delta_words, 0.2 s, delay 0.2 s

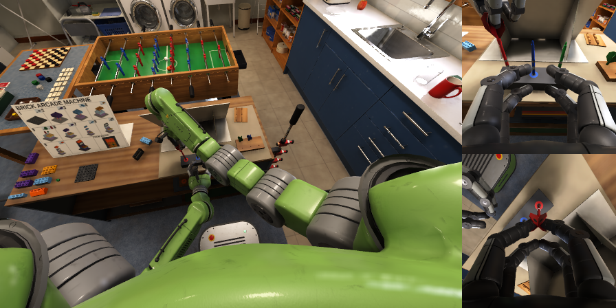R -236 618 405, 0 100 -1, -83 1 55, 2, tips 19 -10 146, 18 8 146, -18 5 146, -18 -6 146. L -154 681 325, -17 34 92, 98 0 19, 20, tips 18 18 146, 18 -18 147, -18 -18 147, -18 18 147. Base. Camera 1552, 0 87 49, 100 0 0

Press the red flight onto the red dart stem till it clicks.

R up 3 tipaway 0 open 2t500499500i500501500m500501500r500499500 L right 0 close 1t500500500i500500500m500500500r500500499 B500500500
